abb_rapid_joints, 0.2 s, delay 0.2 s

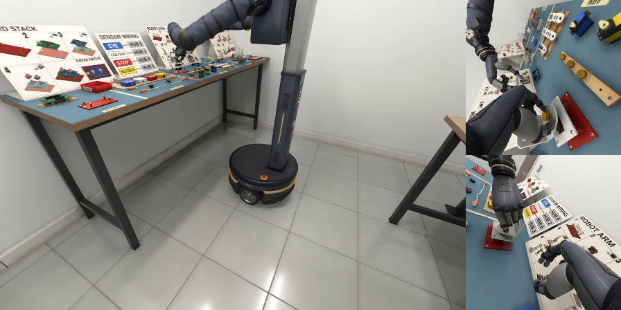R joints 73 28 -77 61 103 -41 -37, 706 -81 965, 15 22 -96, 55 79 26, 33, tips 15 23 125, 24 71 125, 7 71 125, -10 41 66, -22 39 60. L joints 55 31 -56 82 72 -54 -62, 647 95 925, 49 2 -87, -3 100 0, 14, tips 15 -27 124, 15 -69 125, 6 -44 70, -10 -40 62, -21 -39 57. Torso joints 728. Base. Camera -370 1202 1127, 39 -73 -55, -88 -48 2
T_ROB_R: MoveAbsJ [73.3,27.9,-76.9,61.2,103.4,-41.1,-37.3], vmax, fine, tool0;
T_ROB_R: g_MoveTo 33.4;
T_ROB_R: Set_thumb [14.8,22.6,124.5];
T_ROB_R: Set_index [23.7,71.0,125.2];
T_ROB_R: Set_middle [6.7,71.2,125.1];
T_ROB_R: Set_ring [-9.9,40.6,65.5];
T_ROB_R: Set_little [-21.5,38.7,59.6];
T_ROB_L: MoveAbsJ [54.8,31.0,-56.0,82.3,72.0,-54.3,-61.7], vmax, fine, tool0;
T_ROB_L: g_MoveTo 14.3;
T_ROB_L: Set_thumb [14.8,-26.8,123.9];
T_ROB_L: Set_index [15.2,-68.7,125.1];
T_ROB_L: Set_middle [6.4,-43.5,69.7];
T_ROB_L: Set_ring [-9.5,-40.2,62.4];
T_ROB_L: Set_little [-21.4,-39.5,56.7];
Set_torso [728.1];
Set_base [0.0,0.0,0.0];

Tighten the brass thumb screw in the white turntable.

T_ROB_R: MoveAbsJ [73.2,27.9,-76.9,61.1,103.4,-41.1,-37.5], vmax, fine, tool0;
T_ROB_R: g_MoveTo 33.2;
T_ROB_R: Set_thumb [14.6,22.8,124.5];
T_ROB_R: Set_index [23.6,70.2,125.1];
T_ROB_R: Set_middle [6.6,70.5,125.0];
T_ROB_R: Set_ring [-9.9,40.9,64.9];
T_ROB_R: Set_little [-21.3,38.7,59.7];
T_ROB_L: MoveAbsJ [50.5,23.5,-55.2,90.8,26.2,-67.0,-5.2], vmax, fine, tool0;
T_ROB_L: g_MoveTo 10.6;
T_ROB_L: Set_thumb [14.8,-30.4,123.9];
T_ROB_L: Set_index [15.0,-67.2,125.1];
T_ROB_L: Set_middle [6.2,-43.5,73.4];
T_ROB_L: Set_ring [-9.5,-40.3,65.9];
T_ROB_L: Set_little [-21.3,-38.9,58.2];
Set_base [-0.1,0.0,0.0];
